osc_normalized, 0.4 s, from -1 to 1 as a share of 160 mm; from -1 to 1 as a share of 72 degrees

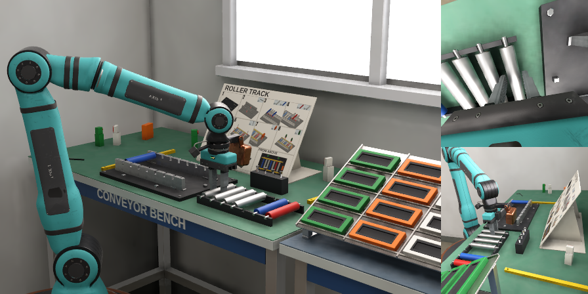R 459 -165 847, 0 0 -100, -29 96 0, 33. Base. Camera -496 -1936 1508, 46 85 -25, 88 -48 -1

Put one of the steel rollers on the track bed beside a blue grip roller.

[0.000, 0.000, 0.000, -0.003, -0.005, 0.000, 1.00, 0.000, 0.000, 0.000]
